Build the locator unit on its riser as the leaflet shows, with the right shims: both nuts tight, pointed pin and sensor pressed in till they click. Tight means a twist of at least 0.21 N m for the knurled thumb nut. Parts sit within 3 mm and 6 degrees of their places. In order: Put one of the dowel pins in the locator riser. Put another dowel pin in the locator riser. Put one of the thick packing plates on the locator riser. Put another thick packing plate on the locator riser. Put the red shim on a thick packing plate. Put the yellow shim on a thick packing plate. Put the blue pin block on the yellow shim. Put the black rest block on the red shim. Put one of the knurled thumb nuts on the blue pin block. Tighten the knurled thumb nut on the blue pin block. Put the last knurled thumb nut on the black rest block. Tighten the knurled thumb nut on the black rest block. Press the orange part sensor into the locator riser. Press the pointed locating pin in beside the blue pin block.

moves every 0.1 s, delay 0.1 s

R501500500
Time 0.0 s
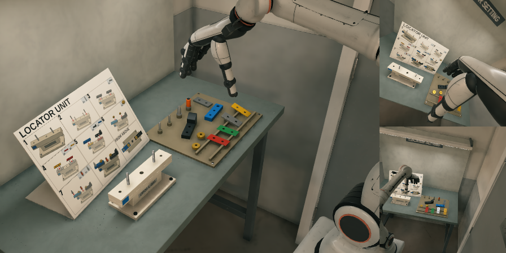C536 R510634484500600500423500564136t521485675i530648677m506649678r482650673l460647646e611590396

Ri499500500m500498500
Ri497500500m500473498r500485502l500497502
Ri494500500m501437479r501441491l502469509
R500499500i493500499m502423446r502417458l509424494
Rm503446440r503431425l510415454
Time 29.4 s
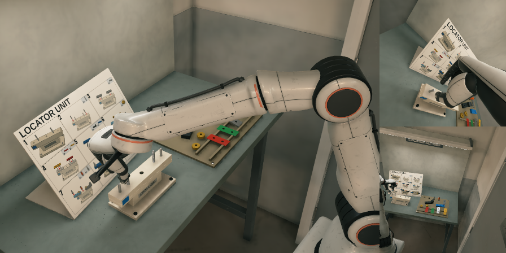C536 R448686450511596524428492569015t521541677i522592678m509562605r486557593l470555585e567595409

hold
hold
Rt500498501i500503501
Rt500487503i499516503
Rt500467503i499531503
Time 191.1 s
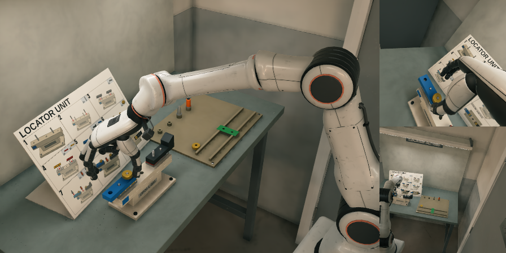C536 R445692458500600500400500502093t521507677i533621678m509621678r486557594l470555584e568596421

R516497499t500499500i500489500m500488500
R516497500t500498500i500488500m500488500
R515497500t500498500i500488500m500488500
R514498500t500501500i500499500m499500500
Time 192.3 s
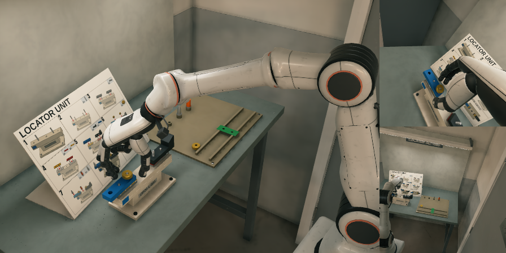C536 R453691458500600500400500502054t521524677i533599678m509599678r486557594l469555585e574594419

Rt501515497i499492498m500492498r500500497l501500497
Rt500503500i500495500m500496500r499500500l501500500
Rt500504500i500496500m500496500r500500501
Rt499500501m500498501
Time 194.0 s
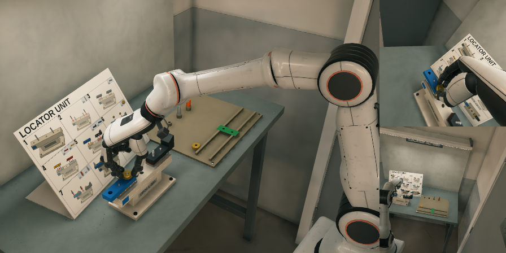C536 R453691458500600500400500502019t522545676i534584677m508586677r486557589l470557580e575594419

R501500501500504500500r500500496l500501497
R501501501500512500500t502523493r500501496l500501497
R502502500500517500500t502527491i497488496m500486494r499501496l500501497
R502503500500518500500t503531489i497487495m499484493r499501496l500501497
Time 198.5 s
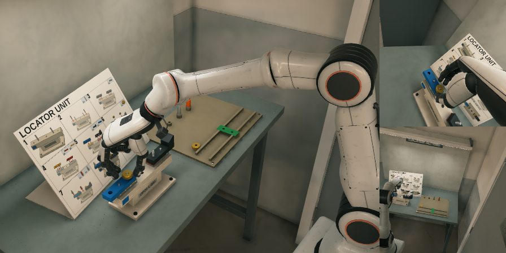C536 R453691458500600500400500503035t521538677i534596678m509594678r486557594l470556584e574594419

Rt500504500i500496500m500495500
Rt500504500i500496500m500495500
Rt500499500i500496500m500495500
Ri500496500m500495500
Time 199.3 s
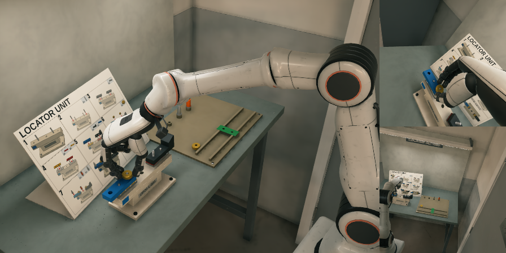C536 R453691458500600500400500503025t521540677i534586678m509585678r486557594l470556584e574594419

R502500500500505500500t500502500i499500500m500499500
R502501499500512500500t501516496i498494498m499492497r500500498l500500499
R502501499500517500500t502528491i498488495m499487494r500500496l500500496
R502502499500518500500t504537486i497482493m499482491r500500496l501500496
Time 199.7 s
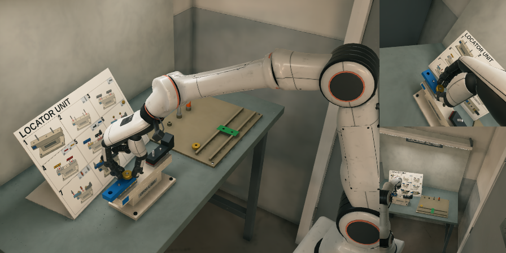C536 R453692458500600499401501514021t520543676i533584678m509585678r486557593l470556584e575593418

R502503499501518500500t505535487r500500496l501501496
R502503499501518500500t507534487m499481491r500500496l501501497
R502504499501519500500t509534488m499480491r500500496l501501497
R502506499500519499500t511534488r500501496l500501497
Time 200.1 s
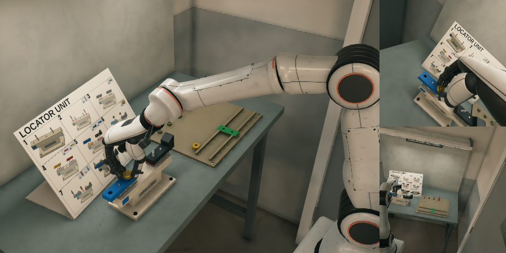C536 R453692457500600499409500540018t516545675i533582677m509586678r486557587l470557578e577592415

R502507499500519499500r500501496l500501497
R502508498500519499500
R502508498500519499500t513534487m498479490r499501496l500501497
R502508498500519499500
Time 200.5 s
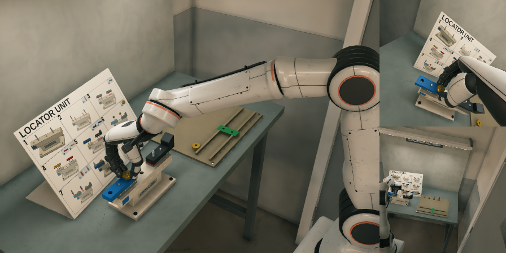C536 R453692457499600499423500564018t514545675i533582677m510587678r486558583l470558575e576593414

R502507499500514499500t516534488i497486495m498478490r499501497l500501498
R503507499500507499500m498477490r500502498
hold
Rt518534488r500502499
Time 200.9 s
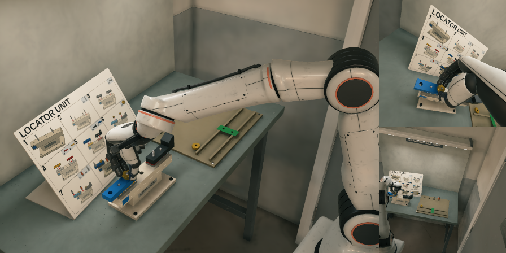C536 R453692457499600500433499575018t514545675i533582677m508588678r486560580l469559572e574593413

R503507499t514532489m500478491
Rt501516495i499494498m500490496
Rt494500499i500501500m499500500r500499500
Rt494499499i500502500m499501500
Rt496498500i500502500m500501500
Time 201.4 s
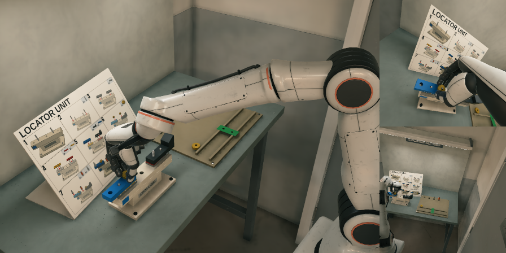C536 R453693457499600500434499575020t521544676i533582677m508589678r486560580l469559572e574593413

Rt498498500i500502500m500501500
R503504500499501499500t499497500i500503500m500503500
Rt501492501i500513501m500509501r500499502l500499502
Rt502492501i500517501m501512501r500498509l501497507
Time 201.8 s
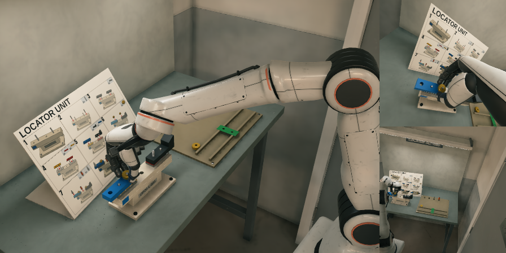C536 R453693457499600500434499575025t518542676i533585677m508590677r486560580l469559572e573593413

Rt503494501i500512501m501513502r500500507l500498505
Rt502498500i500504500m501512502r500499505l501497505
Ri500499500m501502501r500500503l501498504
Rm500496500l501498504
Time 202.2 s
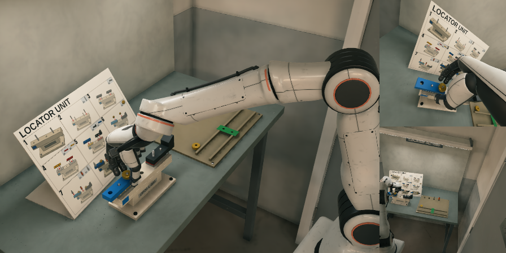C536 R453694457500600500435500576046t521534676i533600678m509604678r486558588l469555579e573593413

R501494500r500500503
R502488500r500500503l500500502
R502480501m500499500r500500503
R502474501l500501502
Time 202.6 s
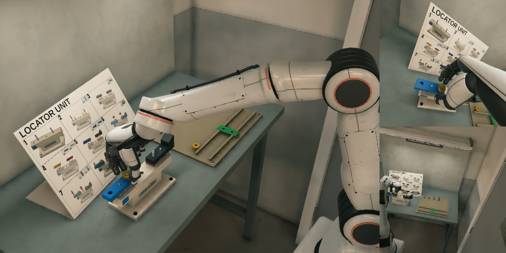C536 R453692457500600500434500576044t521534676i533599678m509600678r486558591l470554583e574593413

R502478501r500499502
hold
hold
R501500500
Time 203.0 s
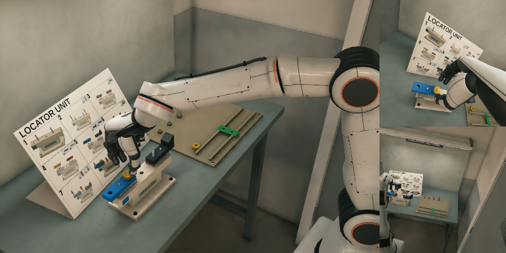C536 R454684457500600500435500576044t521534676i533599678m509599678r486557594l469555585e576592412

Ri500499500m500499500
R504492504500497500500t501501500
R510481511500494500500t501506499i500496499m500496499r500501498l501501498
R516476519500490500500t501502500i500499500m500498500r499500500l501500500
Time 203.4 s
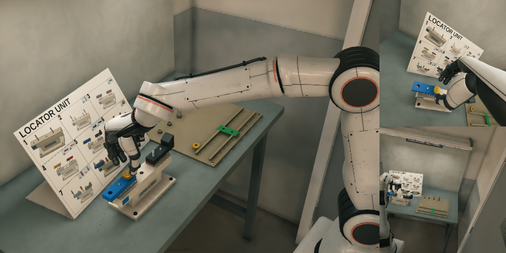C536 R454683458500600500433500574043t521534676i533598678m509598678r486557594l469555585e577592412

R521479524500485501500t501506499i500496499m500496499r500500497l501500498
R523486527500483500500t500498501i500501501m500501501r500500501l500500501
R524489530500483500500i500501500m500502500l500500501
R523492531499483500500
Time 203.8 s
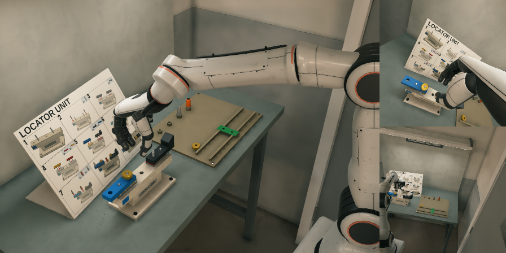C536 R462675467500600500419500559035t522539676i533595678m509595678r486557592l470556583e585590413

R523495531499483500500m500501500
R524497531500483500500
R524499530500483500500
R524502531500483500500
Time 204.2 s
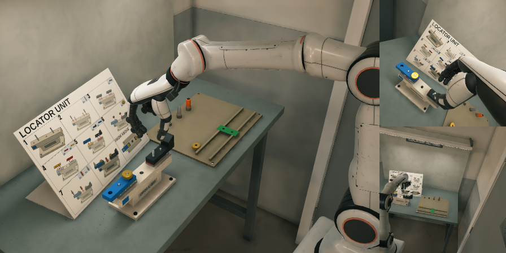C536 R471673481500600500407500537040t522536677i534597678m509598678r486557594l470555585e587590415

R524505530500483500500
R524507530500482500500
R522509528499482500500
R521512527499483500500
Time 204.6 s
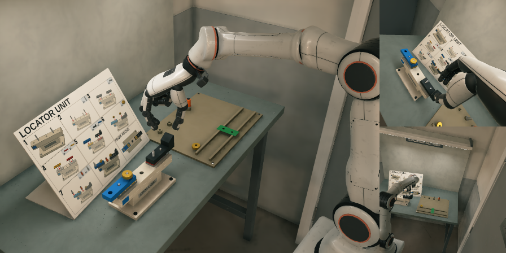C536 R482675495500600500400500507040t522536677i534597678m509598678r486557594l470555585e584592425

R522515527500483499500
R523517527500482499500
R522519526500482499500
R521522526500483499500
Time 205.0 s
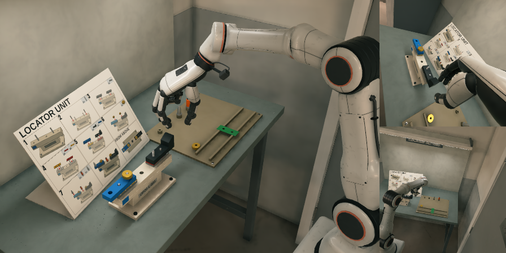C536 R490680506500600500401500484040t522536677i534597678m509598678r486557594l470555585e581595433

R519525524500483499500
R517528522500482499500
R515530519499482499500
R514532515499483499500
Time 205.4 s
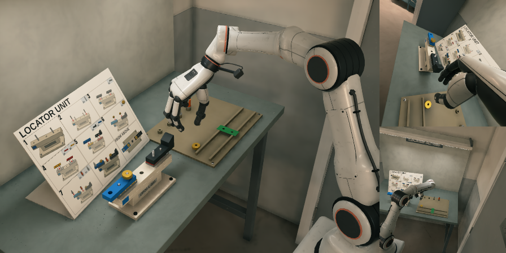C536 R498691516500600500409500458040t522536677i534597678m509598678r486557594l470555585e577603447

R511534512500483499500
R508532509501484499500
R504530505500487499500
R502522502500492500500
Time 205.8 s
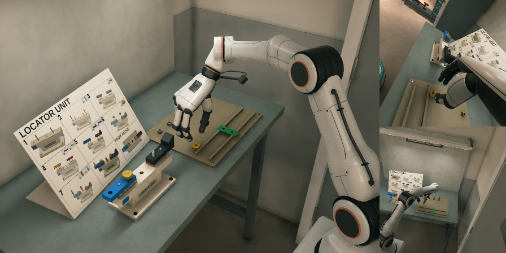C536 R502706522500600500423500436040t522536677i534597678m509598678r486557594l470555585e572613460

R501510501
hold
hold
hold
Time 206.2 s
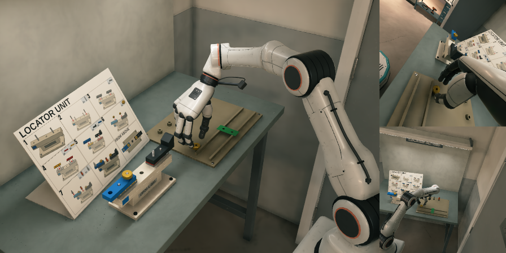C536 R503711523500600500428500431040t522536677i534597678m509598678r486557594l470555585e570616463

hold
R500499498500499500500
hold
hold
R500499499
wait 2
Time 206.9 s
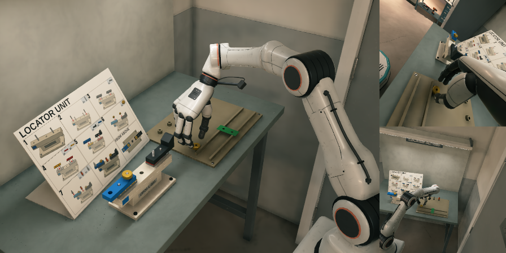C536 R502711523500600500428500430040t522536677i534597678m509598678r486557594l470555585e570616463

R501504500500501500500
R502509501
R502512500
R501511500
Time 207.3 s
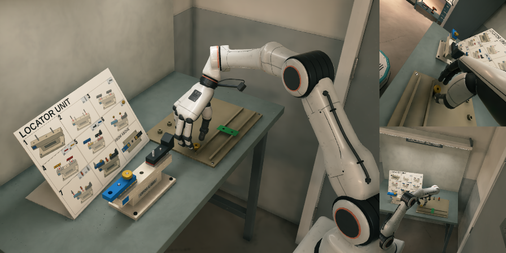C536 R503714523500600499428500431040t522536677i534597678m509598678r486557594l470555585e570617463

R500509499
R500505500
hold
hold
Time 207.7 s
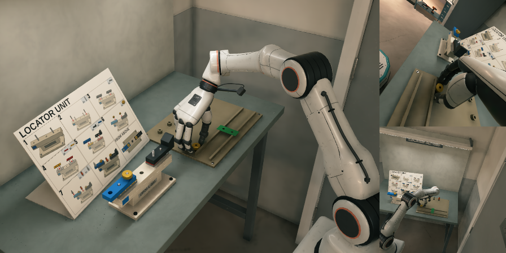C536 R502718523500600499428500431040t522536677i534597678m509598678r486557594l470555585e569618464

R501499499
hold
Rt500504500i500498500m500497500
Rt500506500i500496500m500495500
Rm500495500
Rt500505500i500496500m500495500
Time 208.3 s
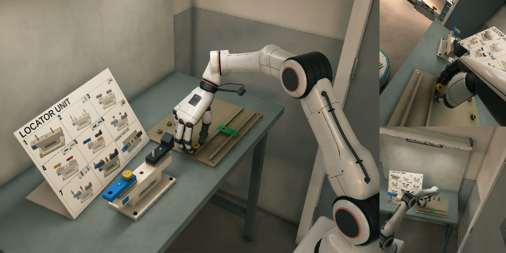C536 R503718523500600500428500431032t522540677i534594678m509594678r486557594l470555585e569618464

Rt500504500i500496500m500495500
Rt500505500m500495500
Rt500501500i500496500m500495500
Ri500501500m500495500
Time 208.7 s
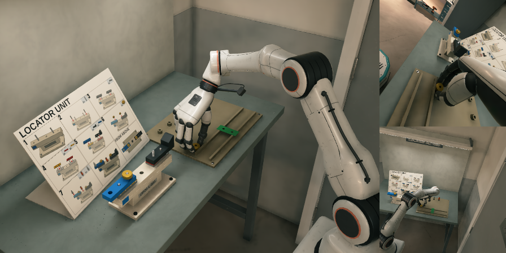C536 R503718523500600500428500431024t522544677i534591678m509588678r486557594l470555585e569618464

Rm500495500
Rm500498500
Rt500509498i500495499m500497498r500500499l500500499
R501497499t501515496i499492498m500495497r500500496l501500496
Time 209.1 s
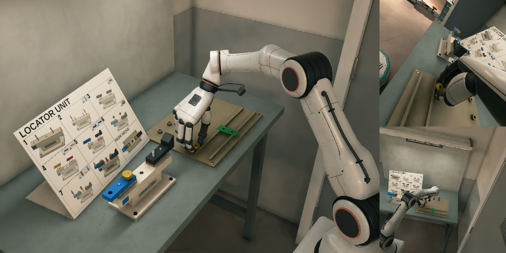C536 R502718523500600500428500431023t522543677i534592678m509584679r486557594l470555585e569618464

R501494499t501516496m500494497l501501496
R501491500t502517495i498491498m499493497r500500496l501501496
R501489500r500500496l501501496
R500485500r500500496
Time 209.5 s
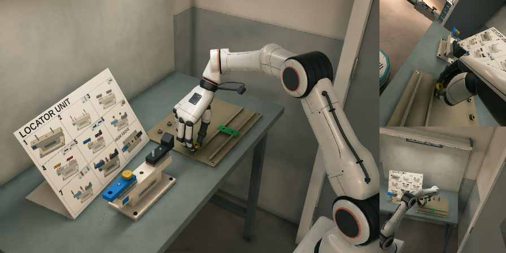C536 R503716524500600500428500431019t521547676i534590678m509583678r486557590l470556580e570618464

R500483499i499490497r500501496l500501497
R500489499t502517495i499489497m500493497r499501496l500501497
R500496499t502519494i498488496m500492496r499501496l500501497
Rt502522493i498487496m500491496r499501496l500501497
